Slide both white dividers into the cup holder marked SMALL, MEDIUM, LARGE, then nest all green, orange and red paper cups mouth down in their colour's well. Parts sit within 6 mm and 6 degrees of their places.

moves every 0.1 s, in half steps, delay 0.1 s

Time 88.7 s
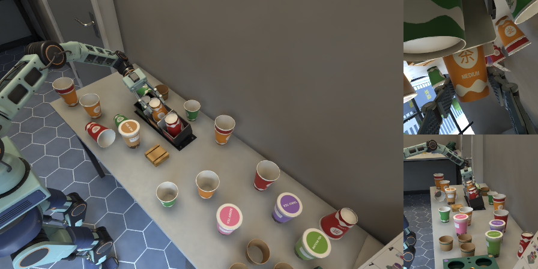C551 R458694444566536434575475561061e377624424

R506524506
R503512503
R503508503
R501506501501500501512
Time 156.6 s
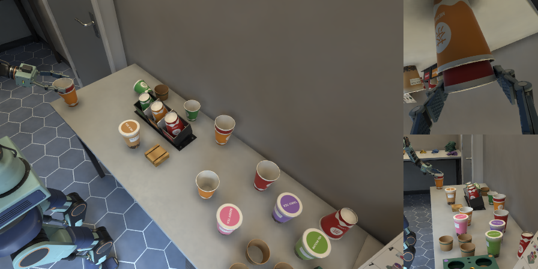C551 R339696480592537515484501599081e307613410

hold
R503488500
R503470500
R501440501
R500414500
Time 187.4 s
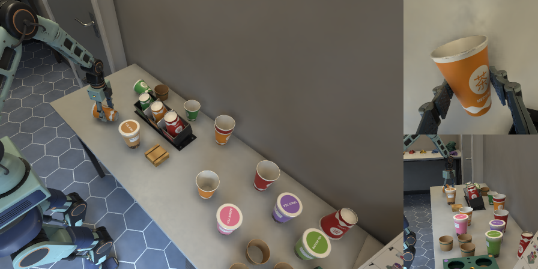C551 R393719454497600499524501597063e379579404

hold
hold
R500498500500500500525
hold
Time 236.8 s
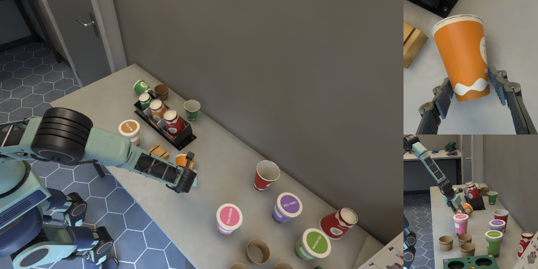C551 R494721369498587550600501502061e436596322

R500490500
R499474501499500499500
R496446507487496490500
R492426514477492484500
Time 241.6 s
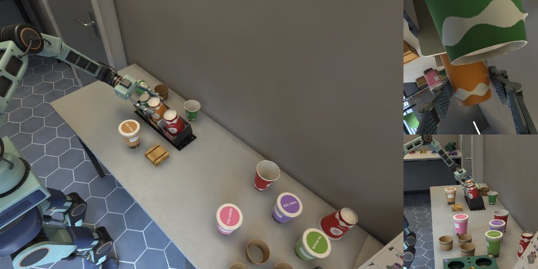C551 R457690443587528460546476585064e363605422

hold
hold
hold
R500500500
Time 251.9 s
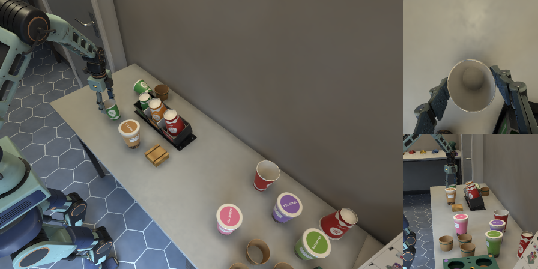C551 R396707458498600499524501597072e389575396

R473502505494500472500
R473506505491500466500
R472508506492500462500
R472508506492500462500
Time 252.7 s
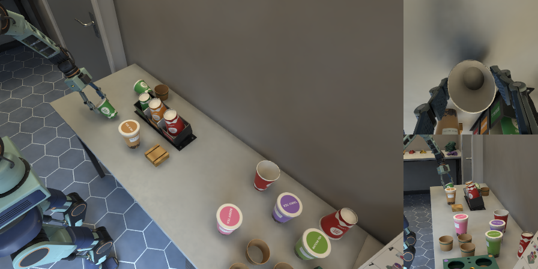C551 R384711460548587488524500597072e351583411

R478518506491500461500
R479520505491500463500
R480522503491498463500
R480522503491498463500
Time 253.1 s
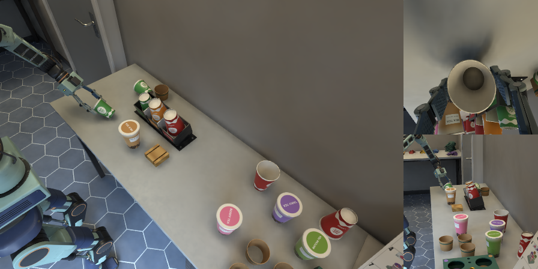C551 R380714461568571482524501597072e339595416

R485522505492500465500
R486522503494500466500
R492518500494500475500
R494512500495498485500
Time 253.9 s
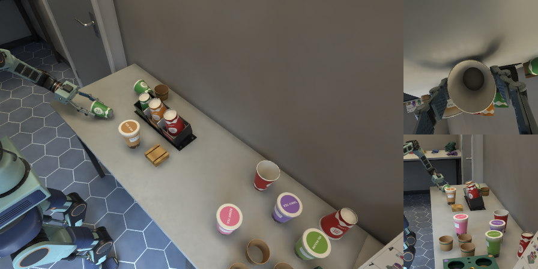C551 R376720462586546478525500597072e324621421

R500502500500500497500
R499504501500500494500
R496504502497500494500
R497502503497500494527
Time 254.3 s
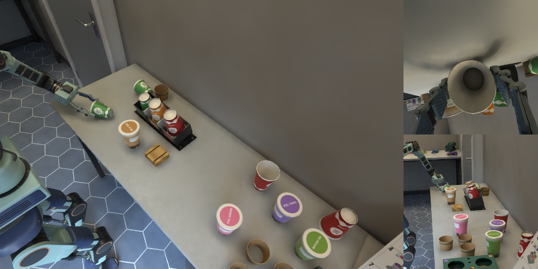C551 R376720462587543478525500597072e323623421

hold
R500500500501500501500
R504500498503500511500
R507500498506500520500
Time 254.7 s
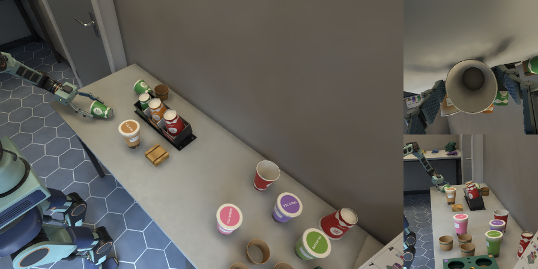C551 R376721463587545478525501597099e324623421

R511500497506500528500
R511498497508500535500
R511496497509500539500
R511496497509500539500
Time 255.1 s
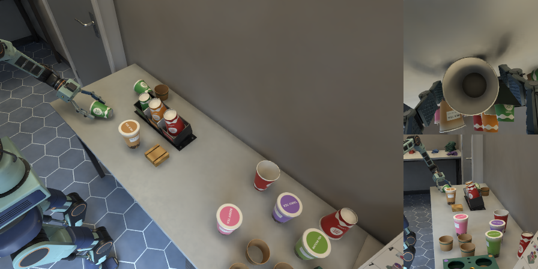C551 R379720462573565482524500597099e332606420

R514498497508500538500
R514498497508500538500
R511496497508500538500
R511496497508502538500
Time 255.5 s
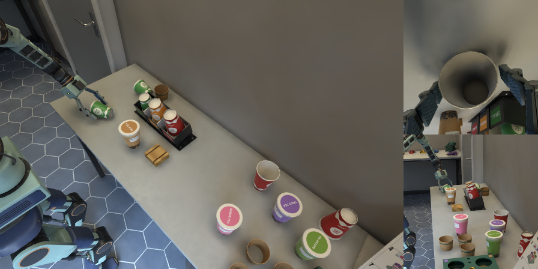C551 R381720461551585487524501597099e347591416

R514498497508502538500
R514500497508500538497
R514500497511500538500
R514500497511500538493
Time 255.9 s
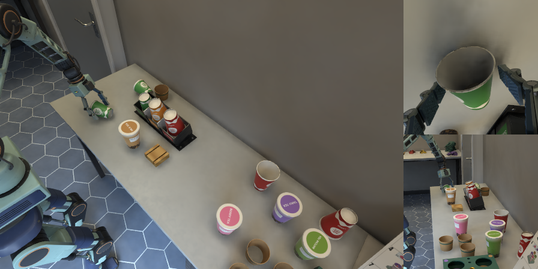C551 R384720460529595492524501597096e361584412

R513502498508500538500
R511504497508500538497
R513504495508500538500
R515502495509500539500
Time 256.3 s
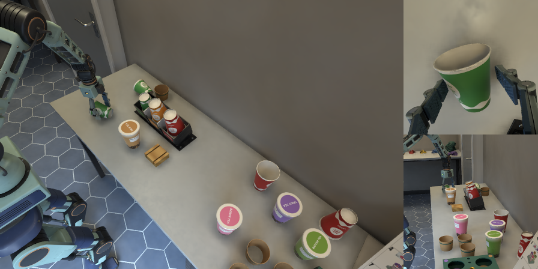C551 R386720460502600499524500597087e383582405

R514504497509500539500
R513506498508500538496
R513506498508500538500
R513506495509500539500
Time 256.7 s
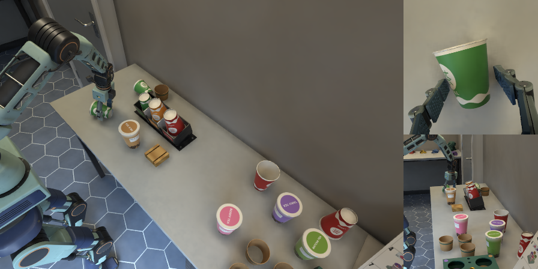C551 R389721459474596506523500597083e406588396

R510504496508500535500
R507502498506500528470
R503502500
R503504500502502504500
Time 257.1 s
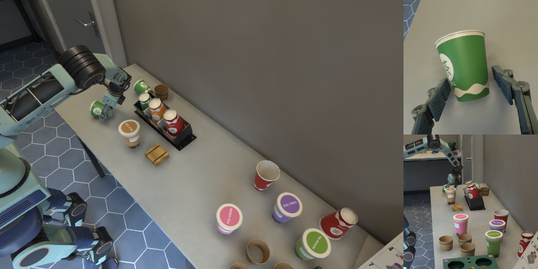C551 R391721459452587511523500597072e423601386

R500502500
hold
hold
hold
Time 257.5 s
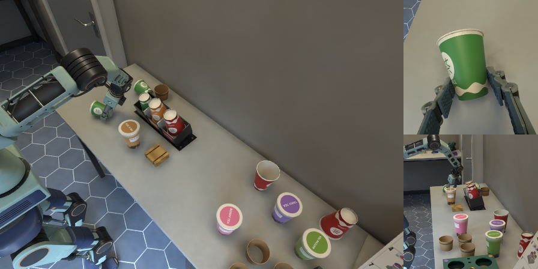C551 R391721459452587512524500597056e424602385

R500490500
R500478500499500499500
R504470501493502487500
R508470500485506475500
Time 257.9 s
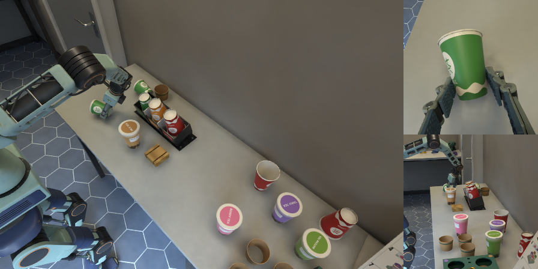C551 R391718459453588511524501597054e424600385

R514468500482508469500
R521464498482508466500
R528458499482508466500
R528454499484508468500
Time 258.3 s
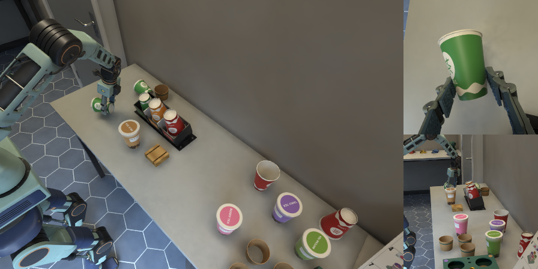C551 R396710458478598500532507595054e406584392

R531454499484508468500
R535452498484508465500
R537452499485508464500
R538450501486508465500
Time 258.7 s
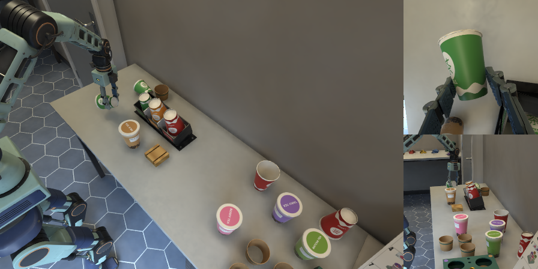C551 R403701458499600490539509592054e395578395

R540450499485508466500
R540452499486508465500
R538454498486508465500
R538454498486508465500
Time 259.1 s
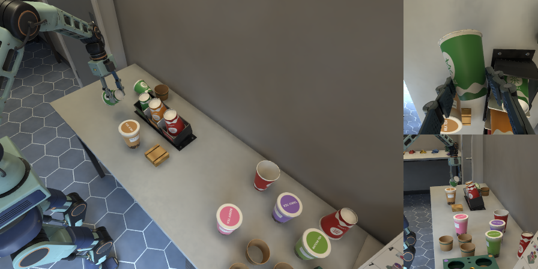C551 R411690458523595480547507588054e384575399

R540456499488508464500
R538460498489508465500
R538460498491508463500
R540462499491506463500
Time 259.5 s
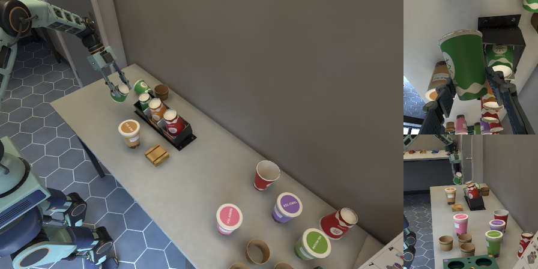C551 R421679457548582469554500584054e374577404

R538466501491506463500
R537468499491506463500
R535472501491504463500
R533478501491504463500
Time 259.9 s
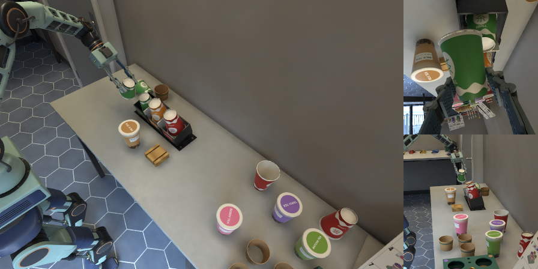C551 R428672457565566462557492582054e370581408

R530486501492504462500
R527494501492504462500
R521504501493504463500
R518514501494502466500
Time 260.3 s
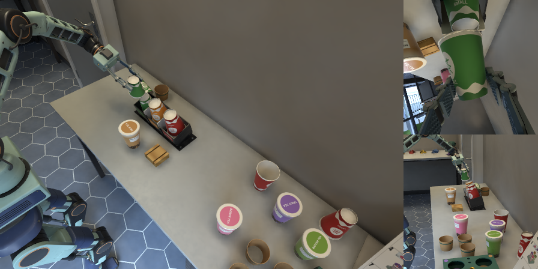C551 R435670457580541455555480581054e363593417

R513522501495500473500
R507524504497500483500
R503516503
hold
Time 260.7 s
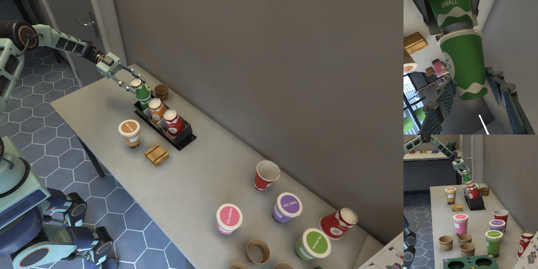C551 R437674458584528454553475581054e361602421

hold
hold
R503516503499492499500
R507534504497484497500
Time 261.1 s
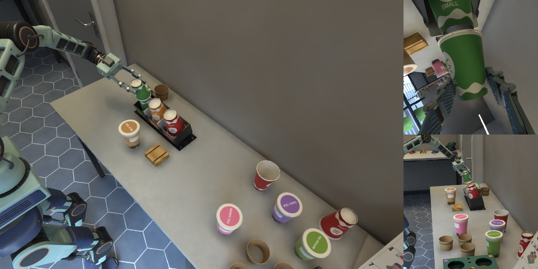C551 R437675458585528456551475583054e361602421

R512560508496482496500
R514580514497486497505
R516582515
R513566512
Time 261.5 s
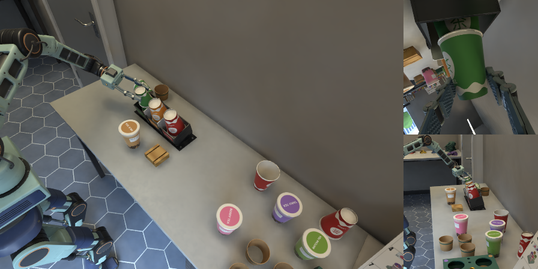C551 R440689460590525464542476588057e360608423

R509542508
R503522506
R500508503
R500506500500498500513
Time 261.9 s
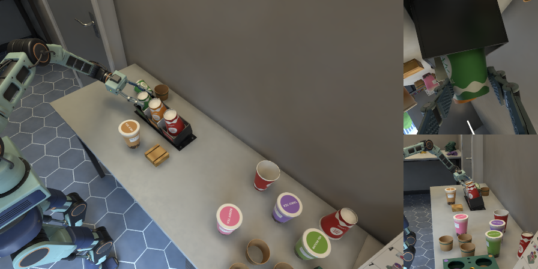C551 R441697462590525464542476588059e361618426

R501504501
R500504500
R500502500
hold
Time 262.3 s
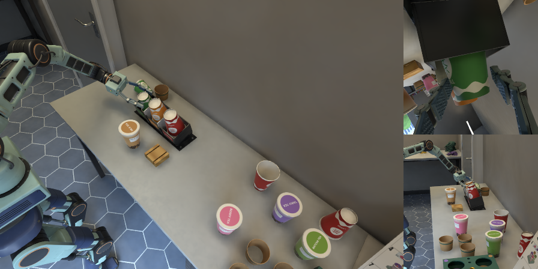C551 R441698462590525464541476588072e361619426

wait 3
R492484500
R482468499
R469448501503500506500
R465440502506500511500
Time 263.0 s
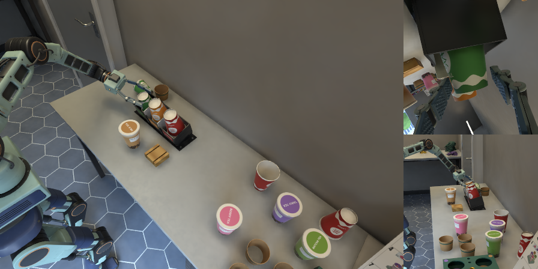C551 R439693462590525465541476588072e359612424

R472446506510498518500
R483464512516498527500
R491472519518498531500
R493478521518498531505
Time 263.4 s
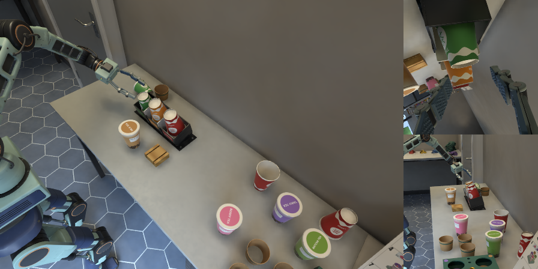C551 R433683464585543470544474586072e361594418

R495484526519498532500
R496486530519498532504
R499488533519496532500
R501492534519496532500
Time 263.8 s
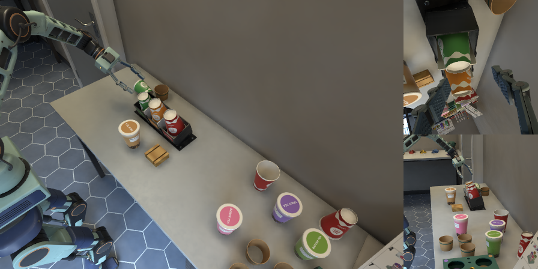C551 R432679470573565479548473583076e369584411

R504496534518496531500
R504500534518496531504
R505502535519498532500
R505504535519498532505
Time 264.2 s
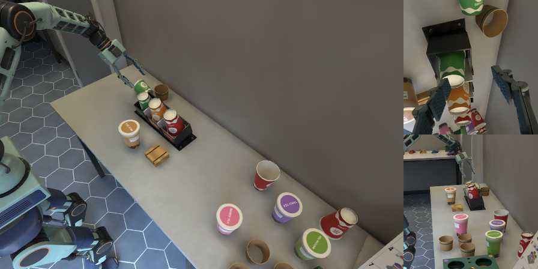C551 R433679477555583491552474581080e378581406

R505508535521496531500
R505512538521496531500
R507514537519496532500
R505520535519496532503
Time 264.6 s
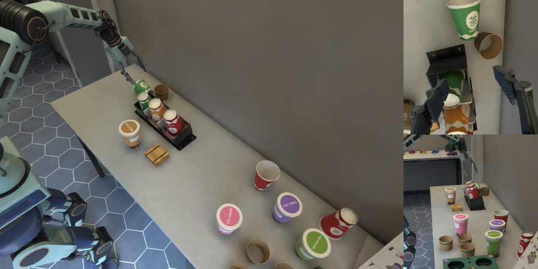C551 R434680485534594505557475578082e390583403

R505524532521496531500
R505530532521498531500
R505536532519498532500
R502544530519496532500
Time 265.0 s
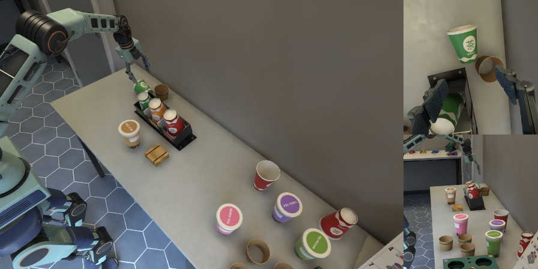C551 R435685492515597518561477576085e399587401

R501554525521496531500
R500558520519498529500
R500554514515498522500
R499546510509498514500
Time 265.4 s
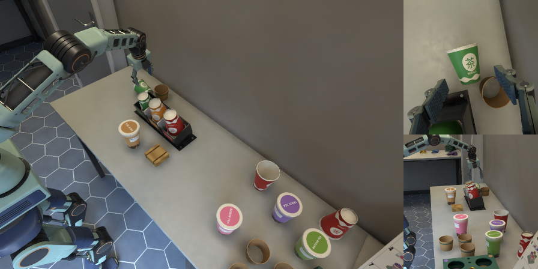C551 R435697498490594533564481574085e414602398

R496526504
R497510500
hold
hold
